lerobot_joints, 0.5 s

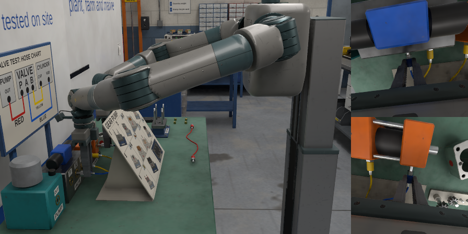R joints 74 22 -93 78 -103 78 57, 673 -109 68, 0 0 -100, 0 -100 0, 15. L joints 75 27 -95 78 79 -76 -127, 679 162 68, 0 0 -100, 0 -100 0, 15. Torso joints 803. Base. Camera 307 1303 607, 6 -96 -29, -100 -5 -2
{"right_j1.pos": 74.0, "right_j2.pos": 22.0, "right_j3.pos": -92.7, "right_j4.pos": 77.6, "right_j5.pos": -102.9, "right_j6.pos": 78.1, "right_j7.pos": 57.1, "right_grip.pos": 12, "left_j1.pos": 75.3, "left_j2.pos": 26.7, "left_j3.pos": -94.7, "left_j4.pos": 78.1, "left_j5.pos": 78.9, "left_j6.pos": -76.4, "left_j7.pos": -126.6, "left_grip.pos": 12, "t1.pos": 803.3, "forward.pos": 0.0, "left.pos": 0.0, "turn_left.pos": 0.0}

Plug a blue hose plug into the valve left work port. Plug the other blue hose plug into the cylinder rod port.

{"right_j1.pos": 74.0, "right_j2.pos": 21.9, "right_j3.pos": -92.7, "right_j4.pos": 77.5, "right_j5.pos": -102.9, "right_j6.pos": 78.1, "right_j7.pos": 57.0, "right_grip.pos": 0, "left_j1.pos": 75.3, "left_j2.pos": 25.9, "left_j3.pos": -94.5, "left_j4.pos": 76.4, "left_j5.pos": 79.1, "left_j6.pos": -76.5, "left_j7.pos": -127.7, "left_grip.pos": 0, "t1.pos": 803.3, "forward.pos": 0.0, "left.pos": 0.0, "turn_left.pos": 0.0}
